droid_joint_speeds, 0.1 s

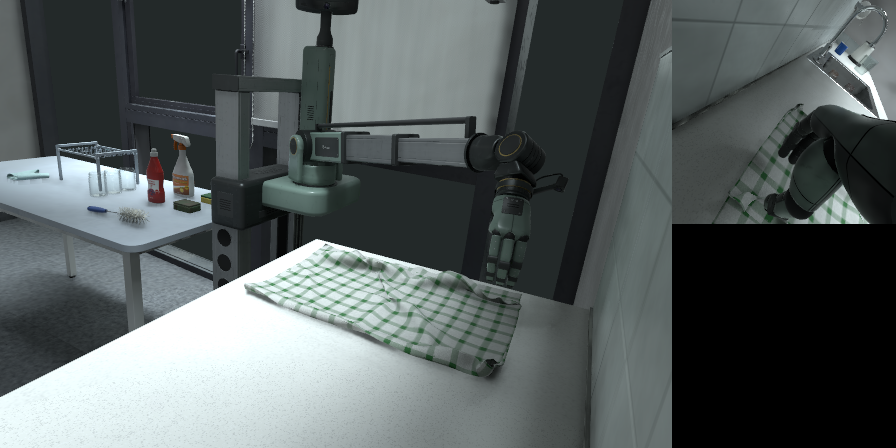R joints 31 98 220 219 -31 -73 53, 793 -543 982, 0 -3 -100, 14 -99 3, 46, tips 15 17 124, 21 77 125, 4 77 125, -13 78 122. Torso joints 559. Camera 869 -1352 1292, -45 84 -30, 87 49 7

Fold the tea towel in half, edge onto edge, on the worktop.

[0.00, 0.00, 0.000, 0.000, 0.00, 0.00, 0.00, 0.52, 0.000, 0.000, 0.000, 0.000, 0.000, 0.000, 0.000, 0.000, 0.000, 0.000, 0.000, 0.000, 0.000]
